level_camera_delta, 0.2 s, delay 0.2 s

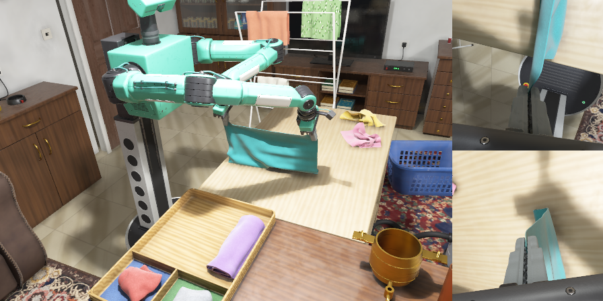R 299 679 1226, 29 91 29, -38 39 -84, 2. L -45 680 1405, 3 95 31, -48 29 -83, 2. Base. Camera 1668, -3 51 86, 100 7 0

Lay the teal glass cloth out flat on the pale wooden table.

R481533466503499499498 L481534464503500498498 B500500500
